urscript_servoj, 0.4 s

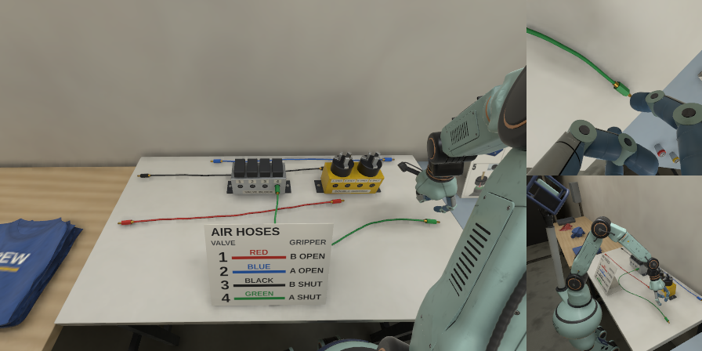R joints 41 22 111 -21 31 71, 327 -384 111, -1 -34 -94, -6 -94 34, 39, tips 0 28 102, 23 13 146, -23 13 147. Torso joints 281. Base. Camera 49 193 670, 66 -15 -74, -22 -98 0
servoj([0.7198, 0.3798, 1.9414, -0.3678, 0.5327, 1.2310])
rq_move(186)
set_thumb([0.000, 0.028, 0.102])
set_index([0.023, 0.013, 0.146])
set_middle([-0.023, 0.013, 0.147])
set_torso([0.281])
set_base([0.000, 0.000, 0.0000])

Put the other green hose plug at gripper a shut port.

servoj([0.8016, 0.5607, 1.7831, -0.3876, 0.5633, 1.3810])
rq_move(187)
set_index([0.023, 0.013, 0.147])
